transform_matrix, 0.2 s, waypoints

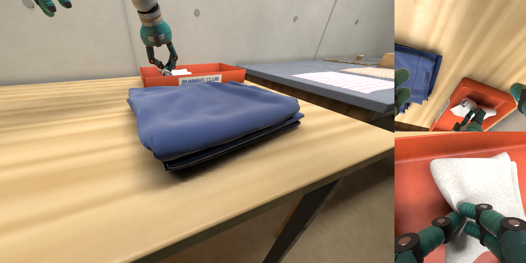R 765 -121 64, 45 -23 -86, -16 -97 18, 0, tips 0 -6 146, 12 6 147, -12 10 146. L 592 99 203, 13 -28 -95, 91 41 1, 110, tips 0 64 146, 12 -62 147, -12 -63 147. Base. Head -20 32. Camera 182 -31 149, 80 -29 -53, -34 -94 0
right matrix: 0.877 -0.159 0.454 0.765 -0.056 -0.971 -0.231 -0.121 0.478 0.177 -0.860 0.064; gripper: 0.000; thumb: 0.000 -0.006 0.146; index: 0.012 0.006 0.147; middle: -0.012 0.010 0.146
left matrix: -0.392 0.910 0.134 0.592 0.866 0.415 -0.281 0.099 -0.311 0.006 -0.950 0.203; gripper: 0.110; thumb: 0.000 0.064 0.146; index: 0.012 -0.062 0.147; middle: -0.012 -0.063 0.147
base: 0.000 0.000 0.000
head: -0.349 0.559

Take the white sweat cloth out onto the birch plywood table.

right matrix: 0.888 -0.138 0.440 0.761 -0.061 -0.981 -0.184 -0.135 0.457 0.137 -0.879 0.093; thumb: 0.000 0.024 0.125; index: 0.012 -0.020 0.132; middle: -0.012 -0.014 0.133
left matrix: -0.393 0.910 0.134 0.593 0.866 0.415 -0.280 0.099 -0.311 0.006 -0.950 0.202; gripper: 0.111; thumb: 0.000 0.065 0.146; index: 0.012 -0.062 0.146
